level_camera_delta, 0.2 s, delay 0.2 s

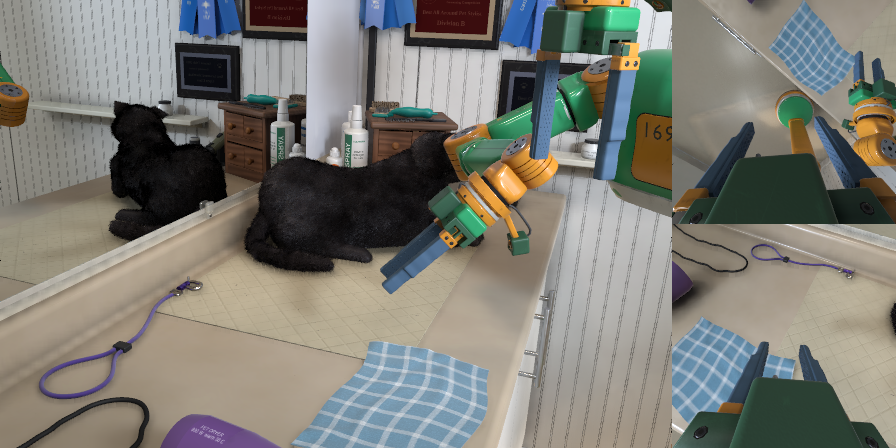R 82 332 802, -71 70 1, 2 0 100, 40. L 231 129 625, 0 100 0, -39 0 92, 80. Camera 1357, 1 31 95, 100 -3 0

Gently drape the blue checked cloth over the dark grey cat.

R490543497500498501500 L499500500
